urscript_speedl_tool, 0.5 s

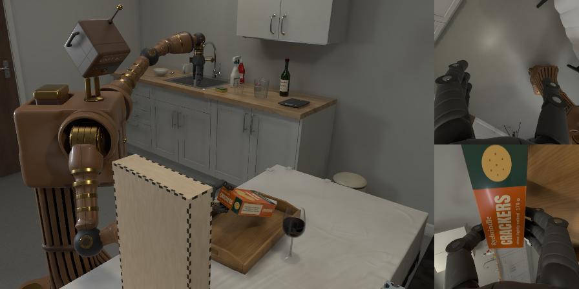R 59 724 1302, 77 36 53, -30 93 -20, 53, tips 0 -38 145, 23 32 147, 0 32 147, -23 32 146. L -100 438 2216, 0 100 0, 9 0 -100, 126, tips 0 76 145, 23 -74 147, 0 -74 147, -23 -74 147. Camera 1618, 1 36 93, 100 -3 0

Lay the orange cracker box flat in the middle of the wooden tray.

speedl(in_tool([-0.001, 0.088, 0.053, 0.01, -0.03, -0.02]), a=5) # right
rq_move(178) # right
set_thumb([0.000, 0.000, 0.000]) # right
set_index([0.000, 0.000, 0.000]) # right
set_middle([0.000, 0.000, 0.000]) # right
set_ring([0.000, 0.000, 0.000]) # right
speedl(in_tool([-0.003, -0.004, 0.000, 0.00, 0.00, 0.00]), a=5) # left
rq_move(0) # left
set_thumb([0.000, 0.000, 0.000]) # left
set_index([0.000, 0.000, 0.000]) # left
set_middle([0.000, 0.000, 0.000]) # left
set_ring([0.000, 0.000, 0.000]) # left
